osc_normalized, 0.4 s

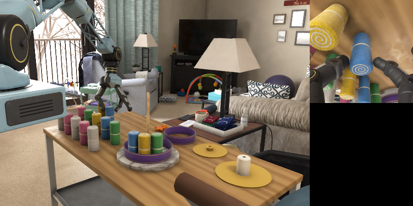R 722 339 93, -24 -18 -95, 60 -80 0, 45, tips 0 -35 176, 30 99 175, 0 33 178, -30 108 170. Camera -226 -736 473, 75 61 -24, 64 -77 1

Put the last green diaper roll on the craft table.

[0.000, 0.000, 0.000, 0.000, 0.000, 0.000, 0.23, 0.000, -0.015, 0.000, 0.000, 0.125, -0.086, 0.000, 0.021, 0.000, 0.000, 0.046, -0.035]
